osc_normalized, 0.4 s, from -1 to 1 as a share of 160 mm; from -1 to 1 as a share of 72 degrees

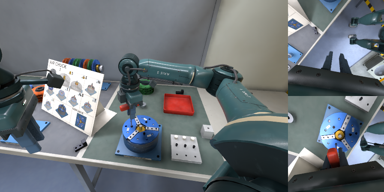R 451 -253 151, 0 4 -100, -99 15 1, 17. L 399 30 259, 0 0 -100, -96 27 0, 22. Base. Head -37 34. Camera 100 -54 516, 66 -50 -57, -60 -80 0

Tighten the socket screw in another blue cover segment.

[0.012, 0.001, 0.006, 0.004, 0.004, 0.588, 0.99, 0.000, 0.000, 0.000, 0.000, 0.000, 0.000, 0.60, 0.000, 0.000, 0.000, 0.000, 0.000]
